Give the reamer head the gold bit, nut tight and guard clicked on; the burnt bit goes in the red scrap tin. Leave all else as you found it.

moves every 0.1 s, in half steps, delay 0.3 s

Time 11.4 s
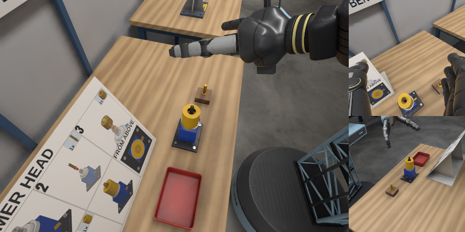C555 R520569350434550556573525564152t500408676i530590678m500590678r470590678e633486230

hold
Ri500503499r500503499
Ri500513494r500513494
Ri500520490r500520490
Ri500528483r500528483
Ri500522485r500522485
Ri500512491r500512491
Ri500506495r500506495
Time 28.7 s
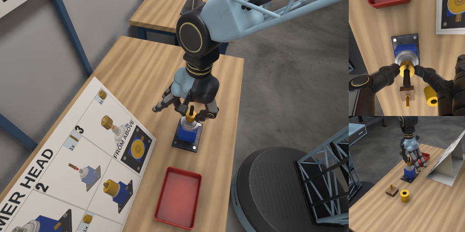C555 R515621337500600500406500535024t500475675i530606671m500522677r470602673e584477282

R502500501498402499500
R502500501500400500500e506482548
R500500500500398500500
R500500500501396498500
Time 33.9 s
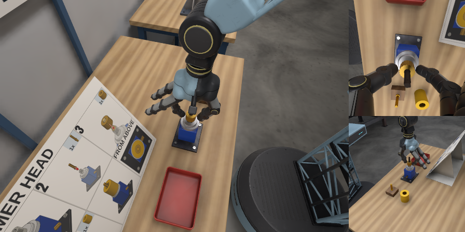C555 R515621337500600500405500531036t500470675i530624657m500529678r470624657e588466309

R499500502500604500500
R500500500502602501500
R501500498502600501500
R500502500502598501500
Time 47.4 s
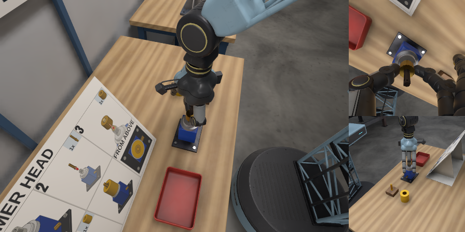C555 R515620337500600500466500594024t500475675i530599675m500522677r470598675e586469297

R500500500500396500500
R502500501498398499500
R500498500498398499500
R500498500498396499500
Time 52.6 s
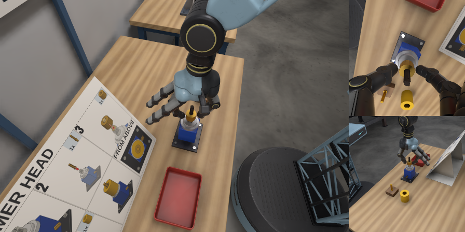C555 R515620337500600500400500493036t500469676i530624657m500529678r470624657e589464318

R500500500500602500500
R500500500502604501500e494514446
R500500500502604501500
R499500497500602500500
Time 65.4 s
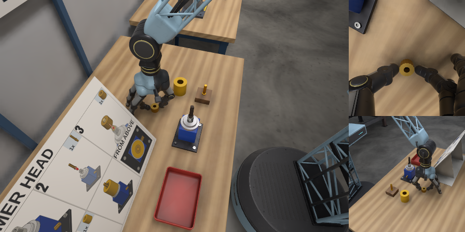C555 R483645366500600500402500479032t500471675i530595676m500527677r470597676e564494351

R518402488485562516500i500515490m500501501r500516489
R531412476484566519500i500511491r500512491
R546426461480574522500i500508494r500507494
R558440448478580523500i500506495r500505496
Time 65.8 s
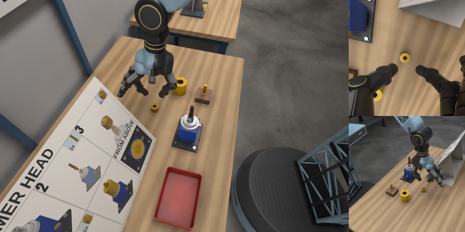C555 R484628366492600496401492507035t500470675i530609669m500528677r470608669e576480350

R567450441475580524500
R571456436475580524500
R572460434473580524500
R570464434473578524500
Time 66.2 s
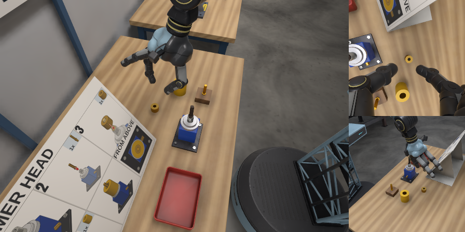C555 R492609358471595492424482563037t500469675i530623658m500529678r470623658e594463343

R565472442474572522500
R559480451475568518500
R540502465482546512500
R521524476493520506500
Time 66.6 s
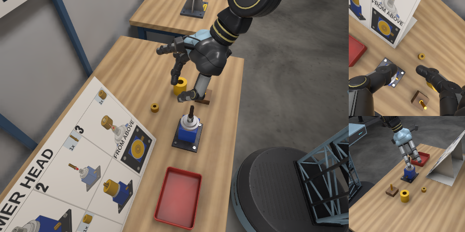C555 R507600345451587498476489596037t500469675i530624657m500529678r470625657e614451336

R506528491
hold
R501500498
hold
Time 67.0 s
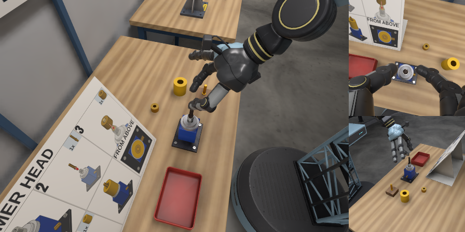C555 R516600337443582506511500599037t500469675i530624657m500529678r470625657e621449339

hold
hold
R500516500t500501501m500497500
R498532499t500504501m500494500
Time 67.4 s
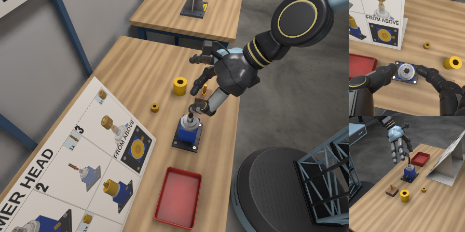C555 R516602337443582506511500599037t500469675i530624657m500529678r470625657e620449341

R497544501
R500544500t500505500m500495500
R502540501t500503499i500500501m500496499
R500530500t500508497i500497503m500488496r500497503
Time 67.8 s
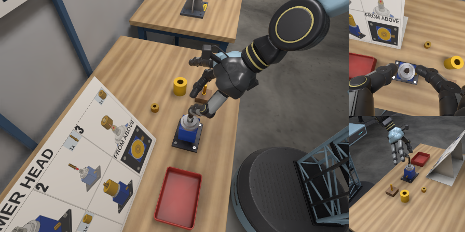C555 R516605337443582506511500599034t500470676i530624657m500527678r470625657e617451344

R501516498t500501500i500500501m500498500r500499500
Rt500501501m500503501r500500499
Rt500499501i500501499r500502498
Ri500501499
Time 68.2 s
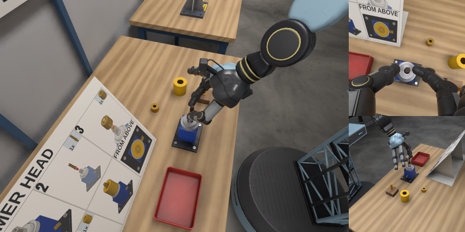C555 R516613337443582506511500599021t500475675i530624657m500520677r470624657e610456351

Rt500502500i500502498m500498500
Rt500505500m500495500
Ri500502498
Rt500505500m500495500
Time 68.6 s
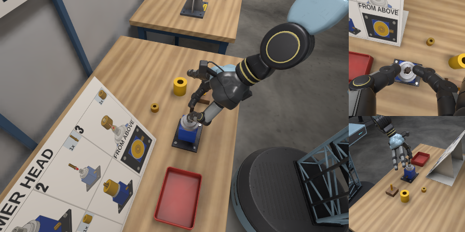C555 R516614337443582506511500599023t500476676i530623659m500522678r470625657e609456351

Rt500505500m500495500
Rt500505500m500495500
Rt500505500m500500499
R500500500t500501500m500498499
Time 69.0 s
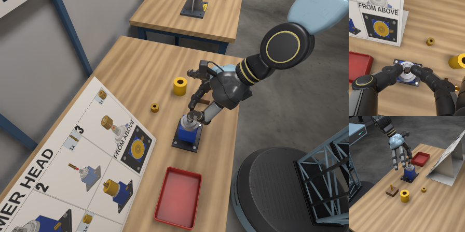C555 R516614337443582506511500599013t500481676i530622659m500517678r470625657e609456351

Rt500505498i500501499m500490496r500498502
Rt500509496i500498502m500481493r500493506
Rt500513494i500494505m500476490r500493506
Ri500492506m500478490r500492506
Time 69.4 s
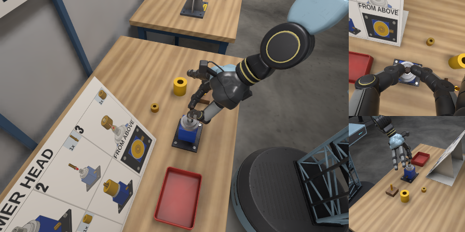C555 R516614337443582506511500599009t500484676i530622660m500516678r470625657e609456351

R500496500t500513494i500492506m500478490r500492506
R500482500i500494504r500492506
R500466500i500498501r500492505
R500452500r500492505
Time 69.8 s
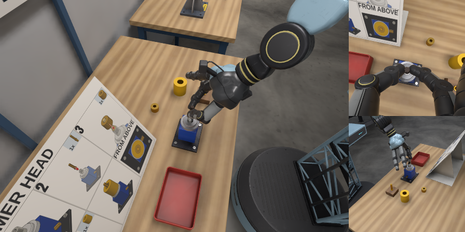C555 R516614337443582506511500599006t500485675i530613667m500514678r470616664e609456351

R500450494498498499500i500502498r500492505
R495466464490492494500r500492505
R489486431482486486500r500492504
R486504419483482484500
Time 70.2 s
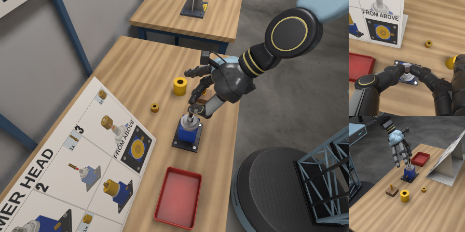C555 R516608337443582506511500599006t500485675i530604673m500514678r470608670e614453347

R487512419486480488500
R491516427489482489500r500496502
R490516435494486489500e469510466
R490514433499486491500e472510458
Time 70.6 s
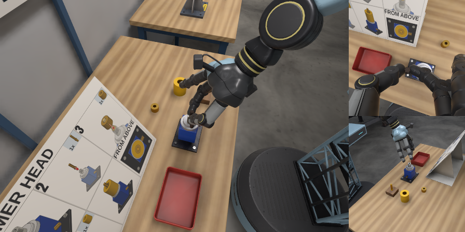C555 R514604325449586494502509600006t500485675i530602674m500514678r470598675e616450337

R493514439503486493500e475510460
R494514446503488493500
R492512449507488494500
R494510452509490495500e483508446
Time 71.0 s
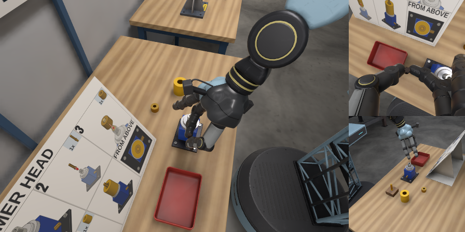C555 R512607310457589484492514599006t500485675i530602674m500514678r470595677e610452330

R495510455510490496500e486508449
R493512458510490496500
R493534448511490494500e468522440
R492558441514488493500e450534432
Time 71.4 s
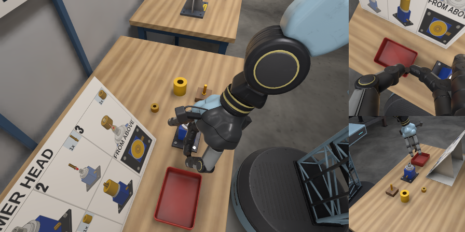C555 R511610298463592485483509598006t500485675i530602674m500514678r470594677e606454320

R494570457512492496500e447538444
R496558477
R502532496
R501512503500500500500
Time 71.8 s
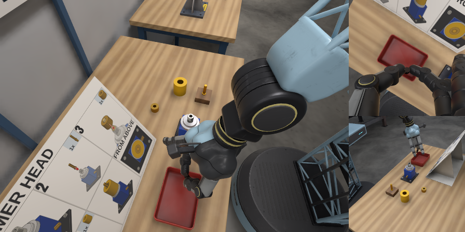C555 R510619287469595491475502597006t500485675i530602674m500514678r470594677e599459308

R502502501
hold
hold
hold
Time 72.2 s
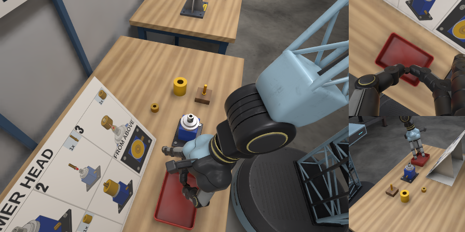C555 R510626286469595492475500597006t500485675i530602674m500514678r470594677e593463304

R498520504
R497540507
R497554507
R499552502
R500542500
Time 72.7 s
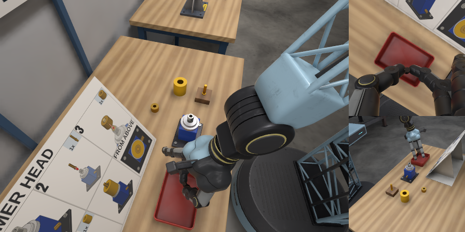C555 R510627286469595492475500597006t500485675i530602674m500514678r470594677e592464304

R500530500
R502514501
R502504501
hold
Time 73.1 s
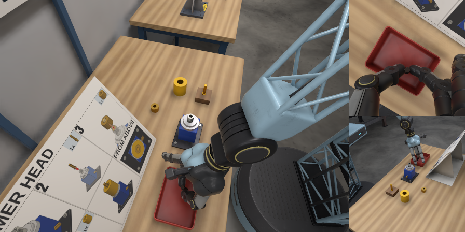C555 R509637287469595492475500597006t500485675i530602674m500514678r470594677e584470304

hold
R500500500
hold
hold
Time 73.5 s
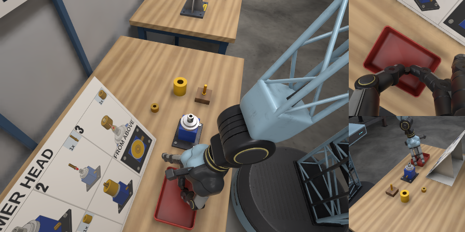C555 R509639287469595492475500597006t500485675i530602674m500514678r470594677e583471304

hold
R500500500
hold
hold
hold
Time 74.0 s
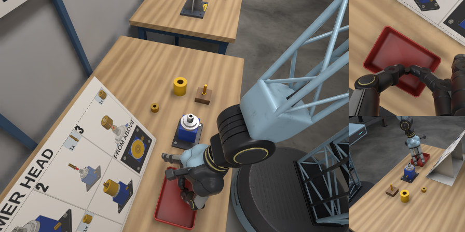C555 R509639287469595492475500597006t500485675i530602674m500514678r470594677e583471304

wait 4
R502502501t500510496i500506497m500482493
R502504501500502500500t500504499i500502499m500493498
Rt500499500i500499500m500500501
Rm500501500
Rt500499500i500498501
Rm500500499
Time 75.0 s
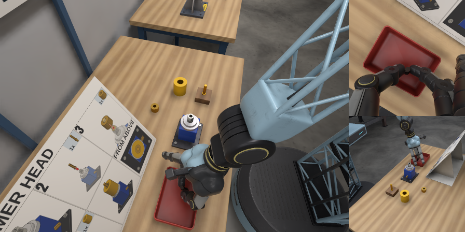C555 R509639287469595492476500597007t500485675i530605672m500515678r470594677e583471304

Rt500497500i500505498m500502499r500506497
R500496500t500492500i500508495m500506499r500513493
R500480500t500492500i500513491m500507500r500517491
R500456500t500495500i500508495m500504500r500518489
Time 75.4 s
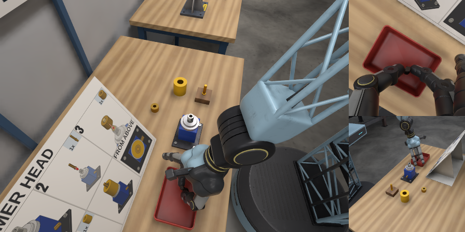C555 R509639287469595492476500597010t500483676i530602674m500516678r470594677e583471304

R500428500i500513490r500515489
R501410503r500510492
R506406522499502497500i500509492r500508493
R512416546500508496500i500506495
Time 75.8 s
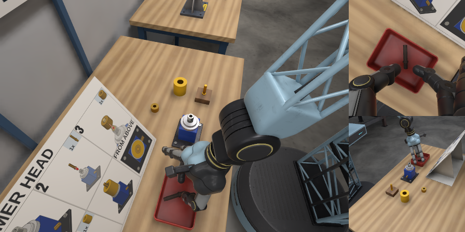C555 R509633287469595492476500597023t500476676i530613667m500522678r470614666e586468304

R516444573501514492500i500504496r500504497
R521472591502520490500
R524490600501522487500
R524492605501522487500i500505496
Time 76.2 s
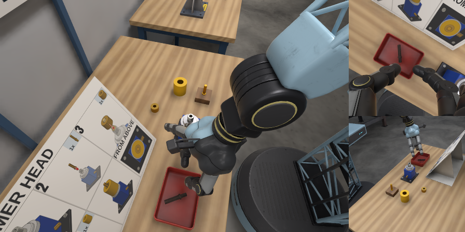C555 R511615293470595493480501598023t500476676i530624658m500522678r470623658e600458307

R524492605503520488500i500505496
R523492602503520488500
R523492602503522488500
R523492602501522487500e501498530
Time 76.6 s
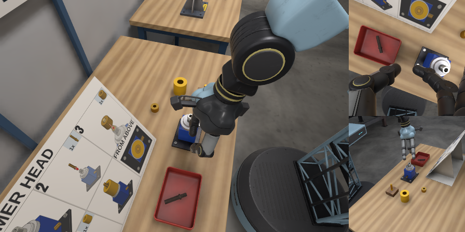C555 R516612314477597498495501600023t500476676i530621660m500522678r470625657e605455313

R526492601500520489500
R524492605502520490500
R525492603503522488500
R524492600503522488500
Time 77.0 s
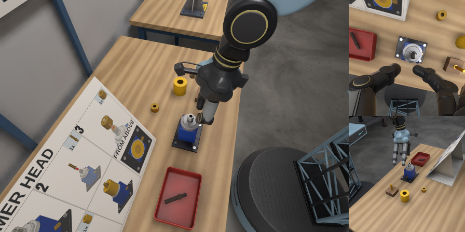C555 R521610335485599501510501599023t500476676i530625657m500522678r470625657e605454318

R523494602503520488500
R523496602503520488500
R523512598503524488500
R521534591503524488500
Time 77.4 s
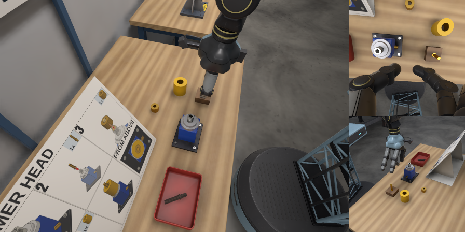C555 R526609357492600504526498597023t500476676i530625657m500522678r470625657e604455324

R517562570501514492500
R510578545
R506572522
R502554505
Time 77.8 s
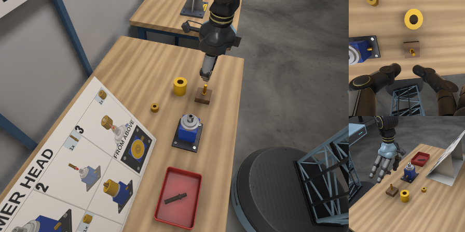C555 R531613377502600505540495591023t500476676i530625657m500522678r470625657e598459330

R502528501
hold
hold
hold
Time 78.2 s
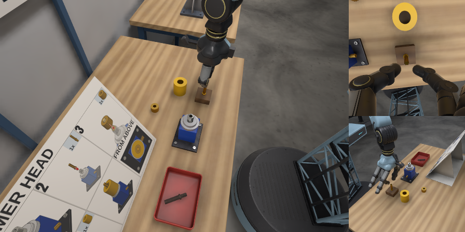C555 R532626381502600505540495591023t500476676i530625657m500522678r470625657e588466335

R499514497501502498500
R501528498
R500538500500500500500
R501538503
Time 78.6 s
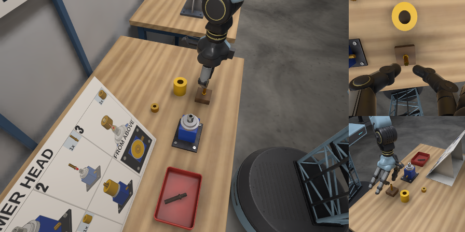C555 R532627381502600505541494591023t500476676i530625657m500522678r470625657e587466335

R502534501
R501526498
R500514500
hold
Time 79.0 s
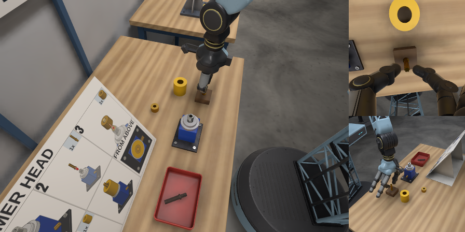C555 R532635381503600505541494591023t500476676i530625657m500522678r470625657e583470337

hold
hold
Rt500501500m500499500
Rt500505500m500496500
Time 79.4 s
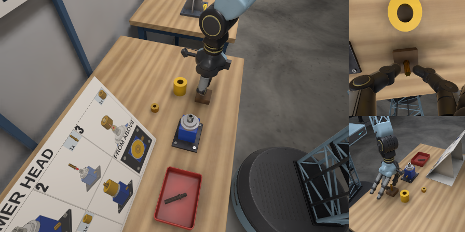C555 R532637381503600505541494591023t500476676i530625657m500522678r470625657e581472338

hold
Rt500505500m500496500
Rt500505500m500496500
Rt500505500m500496500
Rt500505500m500496500
Rt500502500m500501500
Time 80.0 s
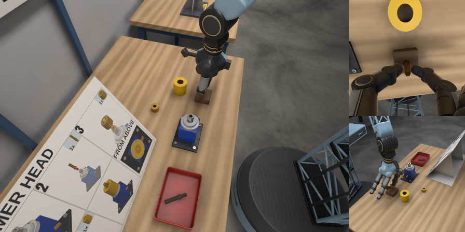C555 R532637381502600505541494591015t500480676i530625657m500518678r470625657e581472338

Rt500504498i500499501m500492497r500499501
Rt500509496i500495504m500484493r500495504
Rt500513494i500492507m500478490r500492507
Ri500493506r500492506
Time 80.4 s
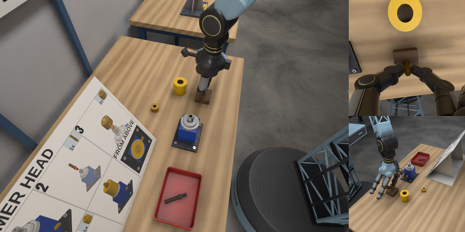C555 R532637381502600505541494591009t500484676i530625657m500516678r470625657e581472338

R500496500t500513494i500492506r500492506
R500482500i500492506r500492506
R500468500i500492506r500492505
R501454498i500492505r500492505
